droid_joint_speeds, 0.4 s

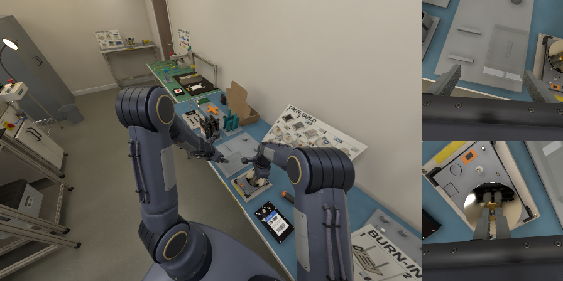R joints -40 63 -24 81 5 49 80, 504 21 52, -1 0 -100, 84 54 -1, 8. L joints -10 25 -27 124 107 15 39, 492 235 126, 61 -22 -76, -35 -94 0, 101. Torso joints 581. Camera 44 41 736, 61 34 -72, 49 -87 0

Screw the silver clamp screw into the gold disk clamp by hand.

[-0.25, 0.13, -0.44, 0.00, 0.57, 0.06, 1.61, 1.00, 0.00, 0.00, 0.00, 0.00, 0.00, 0.00, 0.00, 0.08, 0.000]
